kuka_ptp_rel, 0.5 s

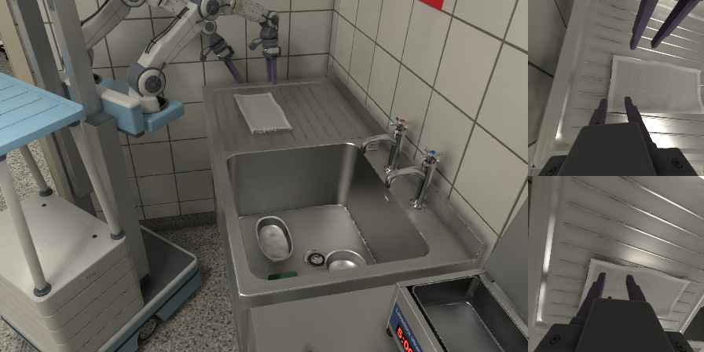R joints 19 45 71 -9 66 17, 771 -387 990, -7 -13 -99, -52 -84 14, 38. L joints -43 41 84 18 28 -2, 707 -257 989, 24 -42 -87, -53 -81 24, 31. Torso joints 717. Camera -614 -1267 1690, 67 45 -59, 56 -83 1

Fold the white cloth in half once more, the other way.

R: PTP_REL {A1 -2.65, A2 4.33, A3 -8.48, A4 0.06, A5 5.51, A6 10.81}
L: PTP_REL {A1 0.43, A2 -1.51, A3 2.46, A4 1.43, A5 0.00, A6 -9.71}
